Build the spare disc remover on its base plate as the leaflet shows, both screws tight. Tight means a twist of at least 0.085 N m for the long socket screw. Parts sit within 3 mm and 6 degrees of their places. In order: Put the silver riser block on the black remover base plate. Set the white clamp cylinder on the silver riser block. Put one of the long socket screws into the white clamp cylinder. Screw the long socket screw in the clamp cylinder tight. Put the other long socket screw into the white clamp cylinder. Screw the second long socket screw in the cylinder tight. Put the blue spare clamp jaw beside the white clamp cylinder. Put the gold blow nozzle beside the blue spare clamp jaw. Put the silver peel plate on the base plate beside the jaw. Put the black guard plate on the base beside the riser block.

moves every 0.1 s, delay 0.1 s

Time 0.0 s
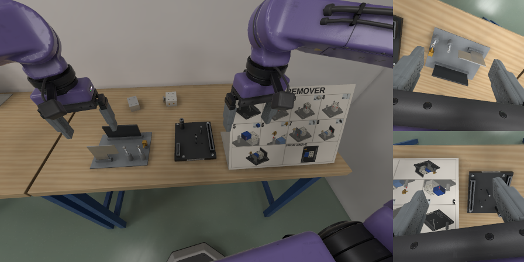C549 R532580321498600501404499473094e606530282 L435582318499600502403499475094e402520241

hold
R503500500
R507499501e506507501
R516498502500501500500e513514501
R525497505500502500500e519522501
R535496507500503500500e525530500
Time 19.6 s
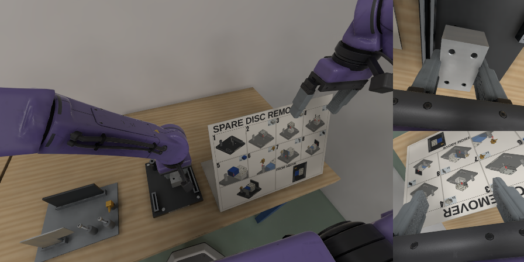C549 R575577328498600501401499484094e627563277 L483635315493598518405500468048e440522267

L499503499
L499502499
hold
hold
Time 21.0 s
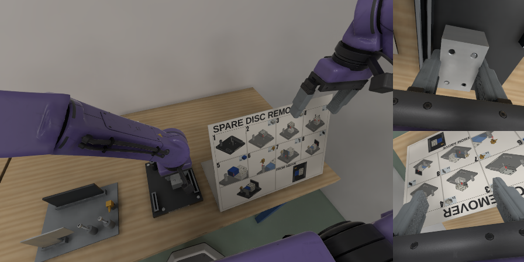C549 R575577328498600501401499484094e627563278 L483639316493598518405499468048e442524269

L500505500
L499505500
hold
L500502499
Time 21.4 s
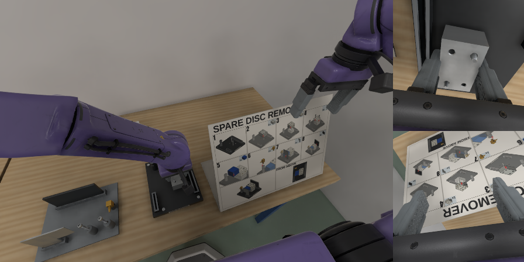C549 R575577328498600501401499484094e627563278 L483641316493598518405499468048e444525270

L500501500
L500501500
L500501500
hold
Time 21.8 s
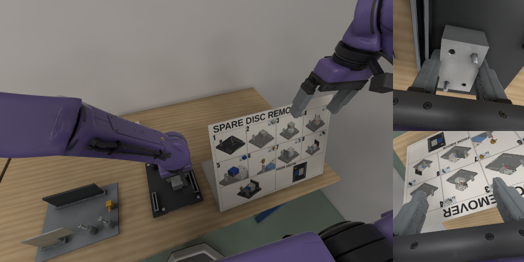C549 R575577328498600501401499484094e627563277 L483642316493598518405499468048e444525270

hold
L499501500
L499502500
hold
L499503500
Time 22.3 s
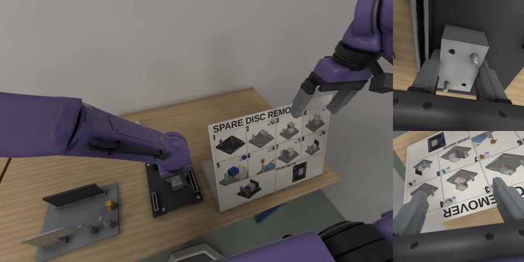C549 R575577328498600501401499484094e627563278 L483642316493598518405499468048e444525271

L500499500
hold
hold
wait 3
L499500500
